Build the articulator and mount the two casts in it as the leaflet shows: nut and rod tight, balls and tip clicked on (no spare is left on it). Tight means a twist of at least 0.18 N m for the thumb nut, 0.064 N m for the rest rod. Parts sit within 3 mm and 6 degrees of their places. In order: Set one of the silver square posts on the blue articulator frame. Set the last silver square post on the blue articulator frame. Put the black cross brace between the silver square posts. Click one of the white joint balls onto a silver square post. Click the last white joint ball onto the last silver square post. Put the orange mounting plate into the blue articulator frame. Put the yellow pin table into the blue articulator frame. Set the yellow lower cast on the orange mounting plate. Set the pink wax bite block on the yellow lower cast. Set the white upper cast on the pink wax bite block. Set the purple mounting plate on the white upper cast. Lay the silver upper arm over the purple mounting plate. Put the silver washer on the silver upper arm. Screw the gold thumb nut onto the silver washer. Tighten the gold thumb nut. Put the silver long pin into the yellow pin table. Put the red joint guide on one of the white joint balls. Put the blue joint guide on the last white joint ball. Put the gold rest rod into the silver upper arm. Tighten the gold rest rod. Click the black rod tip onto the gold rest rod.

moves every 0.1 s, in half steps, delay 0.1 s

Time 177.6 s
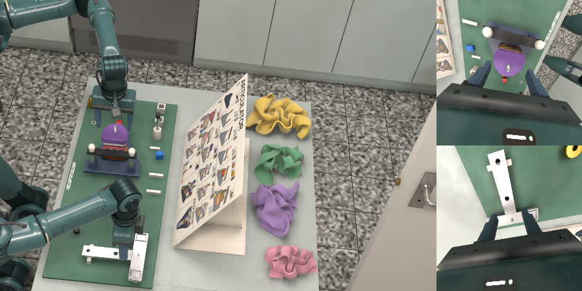C549 R483874486500600499505501600051e416818449 L466853568502600501400502508065e442802643

L479488537500532500467
L479500543500534500500
L480504544500536500500
L481504542502536501500
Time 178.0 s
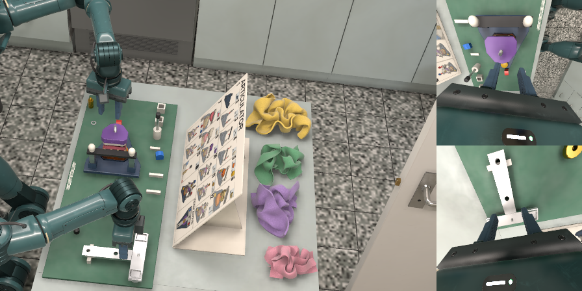C549 R483874486500600499505501600051e416818449 L460851577503600500405502532032e439802652

L479504541502536501500
L479504543500536500500
L480504544500536500500
L480504544500536500500
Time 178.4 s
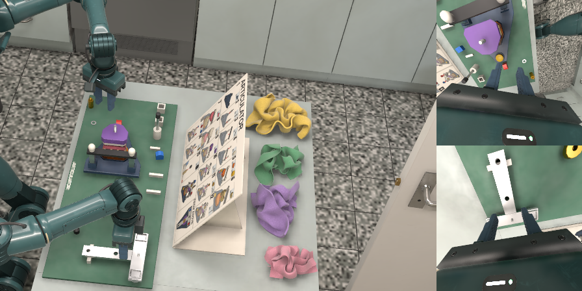C549 R483874486500600499505501600051e416818449 L455852588503600500420503560032e434804661

L479506541501536503500
L480508535501536503500
R500500500500500500496 L482512527500536500500
R500504500 L484516519500536500500
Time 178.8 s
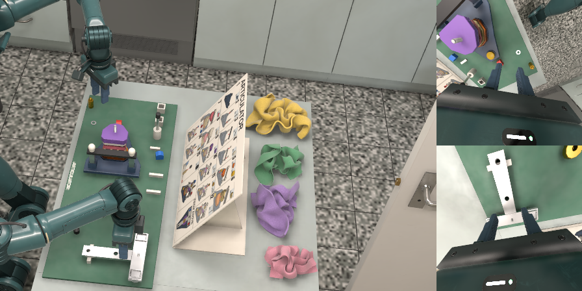C549 R483874486500600499505501600047e416818449 L450854596502600499439502579032e430807668

R500510500 L485520513500534500500e488504514
R500516500 L487522509500536500500
R500518500 L487522507500536500500
R500520500 L487522509502536501500
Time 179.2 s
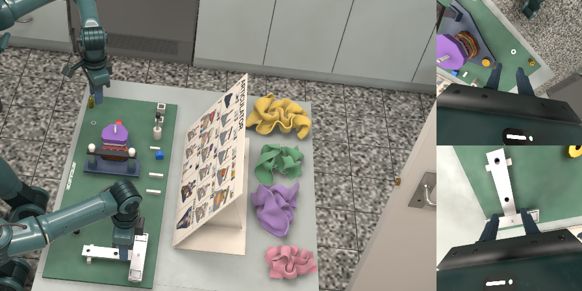C549 R483877486500600499505501600047e416819449 L447859599502600498463502593032e427808671

R500520500 L487524507500536500500
R500520500 L487534507500534500500
R501520503 L487546507500530500500
R501520503 L491560504500524500500
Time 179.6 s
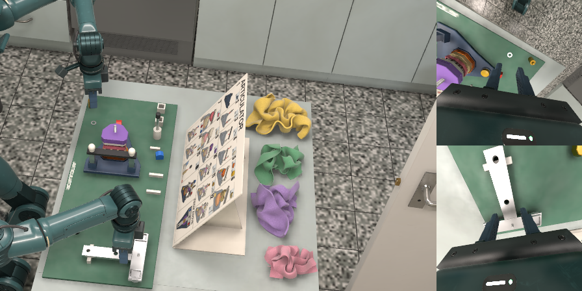C549 R483881486500600499504501600047e416821449 L444866601501600498484502599032e426812673

R500516500 L496566503500518500500
R500512500 L497556501500514500500
R500508500 L500536500500508500500
R500504500 L501518498500504500500
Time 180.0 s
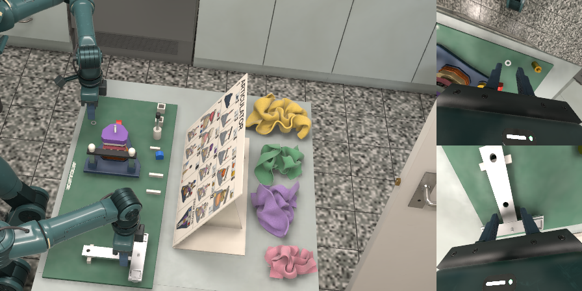C549 R483884487500600499505501600047e416822449 L443878601501600498495502600032e426818673

R500502500
L500500500
hold
R500500500500502500460
R500500500500502500460
